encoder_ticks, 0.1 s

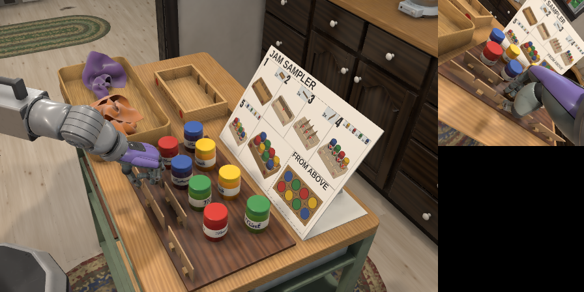R joints 65 92 108 29 -69 -54, 407 -551 81, 0 0 -100, 96 -28 0, 16, tips 15 32 122, 24 63 123, 6 63 123, -8 31 78, -18 32 70. Torso joints 640. Base. Camera 14 -1176 769, 55 55 -63, 71 -70 2
2791,3096,108,2382,1268,1429,16,15,32,122,24,63,123,6,63,123,-8,31,78,-18,32,70,640,0,0,2048

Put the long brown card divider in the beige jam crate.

2789,3091,108,2383,1273,1428,15,15,34,122,24,62,123,6,61,123,-9,31,77,-18,33,71,640,0,0,2048
